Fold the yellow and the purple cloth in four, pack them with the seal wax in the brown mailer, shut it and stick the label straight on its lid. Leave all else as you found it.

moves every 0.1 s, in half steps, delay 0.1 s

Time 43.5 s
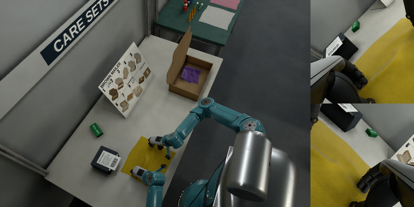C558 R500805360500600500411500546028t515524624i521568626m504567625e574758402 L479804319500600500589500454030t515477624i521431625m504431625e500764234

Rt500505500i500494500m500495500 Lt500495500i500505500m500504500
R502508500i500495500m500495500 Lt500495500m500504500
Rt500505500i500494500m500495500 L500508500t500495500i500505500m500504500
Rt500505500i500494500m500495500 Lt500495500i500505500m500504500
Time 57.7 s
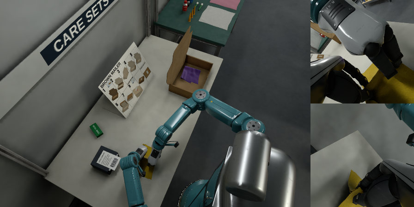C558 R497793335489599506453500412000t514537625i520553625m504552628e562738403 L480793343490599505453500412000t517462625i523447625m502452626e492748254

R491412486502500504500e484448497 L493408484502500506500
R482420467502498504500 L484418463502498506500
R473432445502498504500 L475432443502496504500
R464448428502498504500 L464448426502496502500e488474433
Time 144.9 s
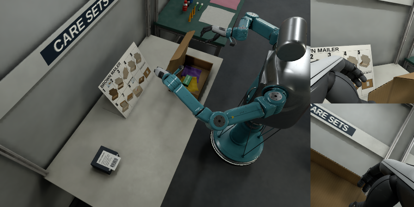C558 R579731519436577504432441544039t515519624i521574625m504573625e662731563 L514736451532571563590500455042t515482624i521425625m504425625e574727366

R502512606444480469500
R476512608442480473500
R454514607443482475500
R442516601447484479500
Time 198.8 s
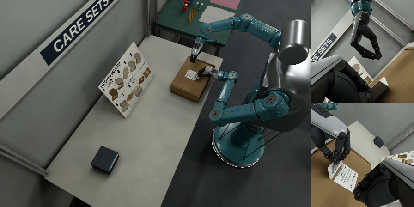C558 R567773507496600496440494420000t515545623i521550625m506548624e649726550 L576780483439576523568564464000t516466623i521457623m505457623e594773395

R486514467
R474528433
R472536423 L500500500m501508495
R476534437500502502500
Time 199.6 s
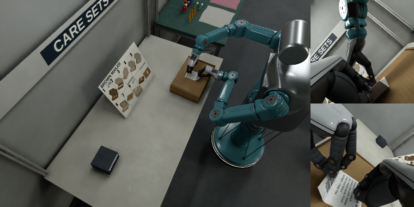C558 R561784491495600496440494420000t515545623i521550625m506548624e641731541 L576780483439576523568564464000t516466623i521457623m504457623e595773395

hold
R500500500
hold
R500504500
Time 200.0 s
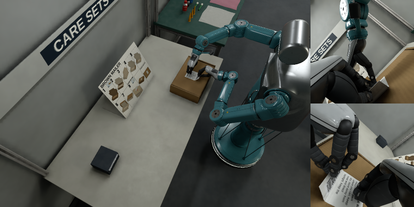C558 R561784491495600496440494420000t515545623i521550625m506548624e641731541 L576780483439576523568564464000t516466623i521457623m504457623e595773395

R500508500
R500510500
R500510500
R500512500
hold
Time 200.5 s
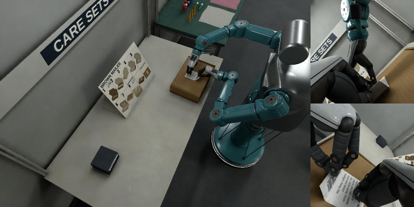C558 R561785491495600495440493420000t515545623i521549625m506548624e641732541 L576780483439576523568565464000t516466623i521457623m504457623e595773395

hold
L500498500t502486496i498511495m501504498
Lt500501500i500501500m500501500
L500496500i500499500m500499500
Lt500501500i500498501m499498500
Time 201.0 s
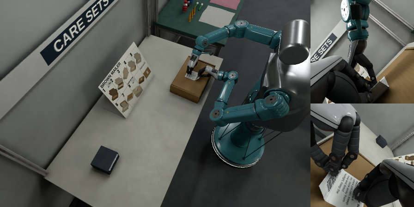C558 R561785491495600495440493420000t515545623i521549625m506548624e641732541 L576780483439576523568565464000t516468624i521457623m505457624e595773395

R500510500 L498496500t500500499i500497501m500497500
Lt500501499i500496501m500496500
L500496500t500507500i500483503m500488501
Lt499511501i500480503m500483502
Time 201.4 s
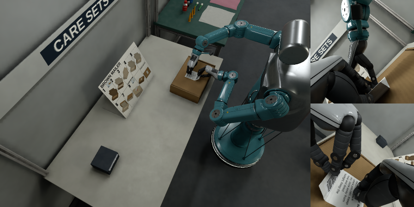C558 R561785491495600495440493420000t515545623i521549625m506548624e641732541 L576779483439576523568565464000t516471623i520457623m504454623e594773395

L502496498t499511501i500482502m500487501
L502496498t499508500i500489500m500489501
Lt498505499
L502498498t498502499
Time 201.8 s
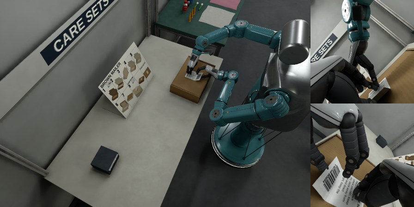C558 R561785491495600495440493420000t515545623i521549625m506548624e641732541 L576779483439576523567565464030t516482625i521436626m504438625e594773395

R500510500
Lt498499500
hold
Lt498498500
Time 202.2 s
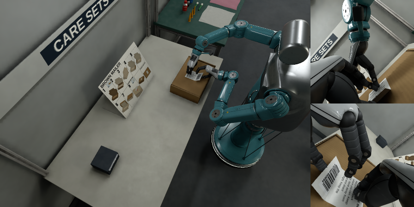C558 R561785491495600495440493420000t515545623i521549625m506548624e641732541 L576778483439576523567565464034t516483624i521434626m504434625e594773395

Lt498498500
Lt498498500
Lt498498500
hold
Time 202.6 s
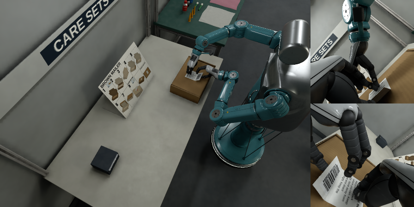C558 R561785491495600495440493420000t515545623i521549625m506548624e641732541 L576778483439576523567565464032t515481624i521434626m504434625e595773395

Lt499498501
hold
L502502498t501498500
L506500498t501497500
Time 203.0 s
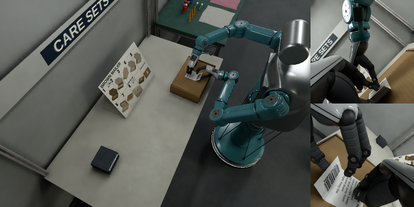C558 R561785491495600495440493420000t515545623i521549625m506548624e641732541 L576778482439576523568565464030t514479625i521434626m504434625e594773395

L508500496t501496500
L510500495t501496500
L510502495t501496500
L510502495
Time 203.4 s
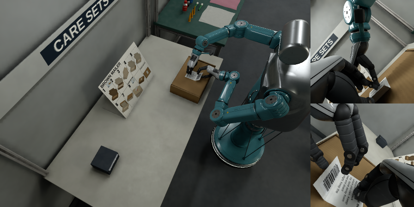C558 R561785491495600495440493420000t515545623i521549625m506548624e641732541 L578778481439576523568565464026t515475625i521434626m504434625e595773395

L508500494
L508500494
L510502495
L510502495
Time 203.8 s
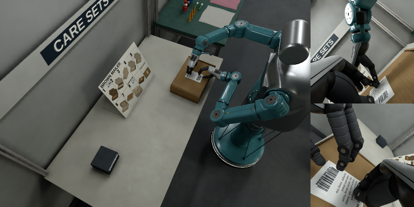C558 R561785491495600495440493420000t515545623i521549625m506548624e641732541 L580778480439576523568565464023t515473625i521434626m504434625e596774395

hold
hold
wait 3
L498502502
hold
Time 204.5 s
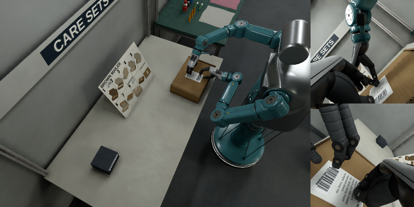C558 R561785491495600495440493420000t515545623i521549625m506548624e641732541 L581778480439576523568565464023t515473625i521434626m504434625e596775395

L498502500
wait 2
L489482483500502498500t500502500i500498500m500499500e483490487
L478464463t500507500i500493500m500493500e472482470
L465460448498500494500t500513500i500487500m500487500e469478454
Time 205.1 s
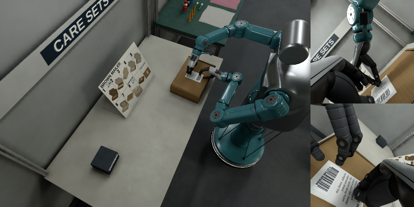C558 R561785491495600495440493420000t515545623i521549625m506548624e641732541 L580776477440577523568564464025t515473625i521433626m504433625e595774393

L457464440495500488500e473474441
L448468433495502484500e472470427
L440474425495502480500e473464415
L435478420493502478500e479458405
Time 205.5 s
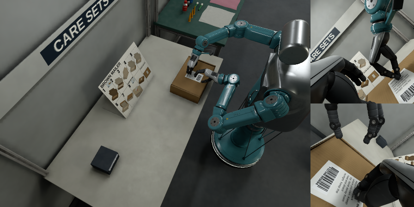C558 R561785491495600495440493421000t515545623i521549625m506548624e641732541 L571769464447582522573557461049t515485625i521421626m504421625e589768381

R500512500 L433480418493502478500e484450401
L435480418493502478500e490444402
L437478417493502478500
L437478419493504478500
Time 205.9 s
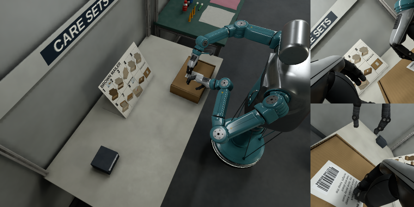C558 R561785491495600495440493421000t515545623i521549625m506548624e641732541 L558765446462591518580542457050t515486625i521421626m504421625e585758361

L440482425493504478500
L461488452
L485496483500500494500
hold
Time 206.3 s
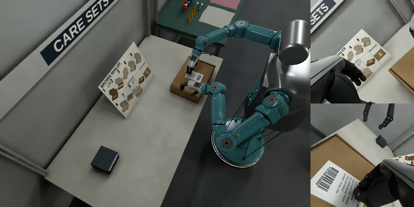C558 R561785491495600495440493421000t515545623i521549625m506548624e641732541 L549761433473595515583531454050t515486625i521421626m504421625e587748345

hold
R502510500
R510510495
R518510491
R523510489
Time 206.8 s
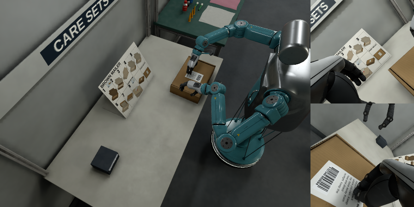C558 R562785491495600495440493421000t515545623i521549625m506548624e641732541 L548762434473595515584531455050t515486625i521421626m504421625e587747345

R525510489
R525510489
R527510488
R527510488
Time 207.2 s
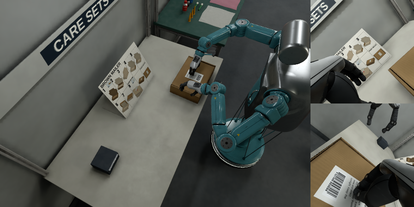C558 R566785488494600495440493421000t515545623i521549625m506548624e643732544 L548762434473595515584531455050t515486625i521421626m504421625e587747345

R525510489
R526510491
R526510491
R527510488
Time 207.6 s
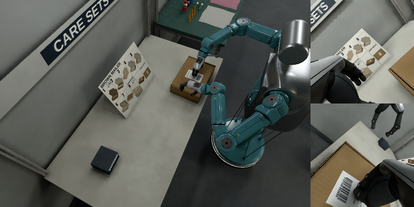C558 R571785486494600495440493421000t515545623i521549625m506548624e646731546 L548762434473595515584531455050t515486625i521421626m504421625e587747345

R525510489
R525510489
R525510489
R518510493
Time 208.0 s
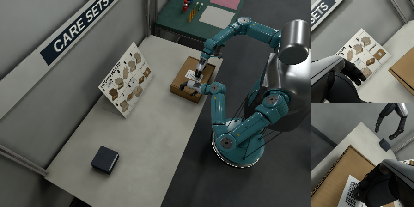C558 R575785484494600495440493421000t515545623i521549625m506548624e648731548 L548762434473595515584531455050t515486625i521421626m504421625e587747345

hold
hold
R509474510500504498500t504526487i497481490
R521450523500512498500t503512494i499494496m498501498
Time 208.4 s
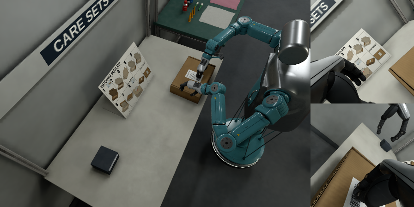C558 R577785483494600495440493420000t515545623i521549625m506548624e648731549 L548762434473595515584531455050t515486625i521421626m504421625e587747345

R535442548500526500500t501486501i501518502m498520502
R546456570500538500500t500466502i500532501m499529502
R555462585498546500500i500527501m499530502
R559464593498552500500t500475501i499520499e603472550 L500500500
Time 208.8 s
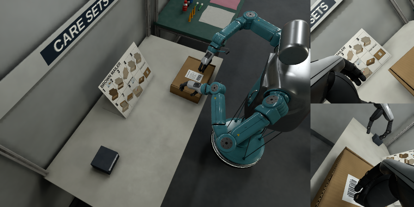C558 R584775492494600496427493432015t515534624i522565627m505565626e658725557 L548761434473595515584531454050t515486625i521421626m504421625e587747345

R561464595500554500500m499509499e602474540
R561464595500554498500i499504499m500504499e602480530
R562468597500554498500e603486522
R559472591500552498500
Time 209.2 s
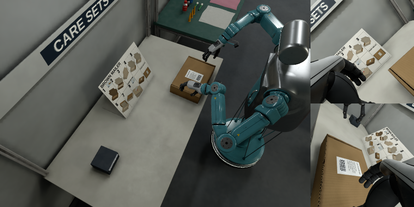C558 R597768512492600498407492465059t515510625i521584626m504584625e681720566 L548761434473595515584531454050t515486625i521421626m504421625e587747345

R539484556500534500500
R513496521
hold
hold
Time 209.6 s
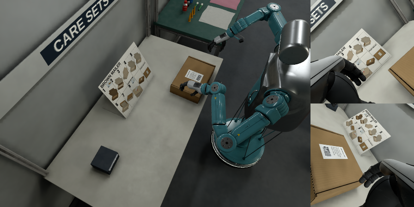C558 R605764524492600500401492490060t515509625i521584625m504585625e694719567 L548761434473595515584531455050t515486625i521421626m504421625e587747345

R500500498
hold
hold
hold
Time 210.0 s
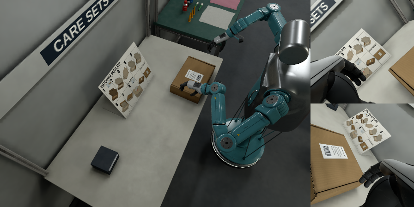C558 R605764524492600500401492489060t515509625i521584625m504585625e694719567 L548761434473595515584531455050t515486625i521421626m504421625e587747345

hold
hold
R500500500
hold
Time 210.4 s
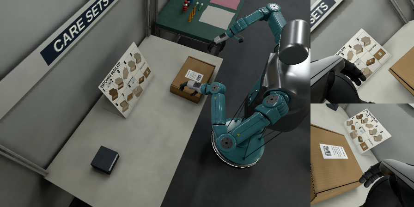C558 R605764524492600500401492489060t515509625i521584625m504585625e694719567 L548761434473595515584531455050t515486625i521421626m504421625e587747345

done
